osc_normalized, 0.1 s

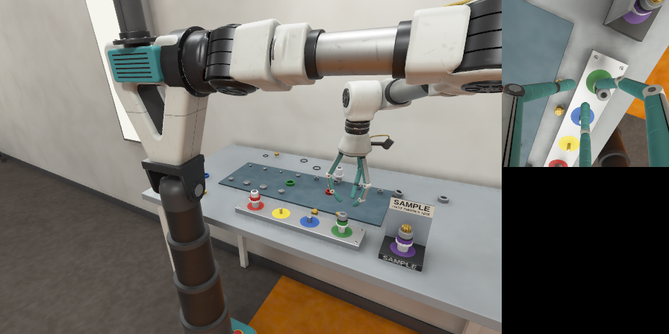R 267 -388 111, -2 2 -100, -98 21 3, 35, tips 0 -23 199, 21 12 199, -21 12 199. Base. Camera -466 -507 561, 78 47 -42, 48 -87 -8

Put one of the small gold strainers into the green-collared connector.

[0.125, -0.023, -0.004, 0.000, 0.000, 0.000, 0.69, 0.000, 0.006, -0.006, -0.018, -0.012, -0.006, 0.011, -0.006, -0.006, 0.000, 0.000, 0.000]
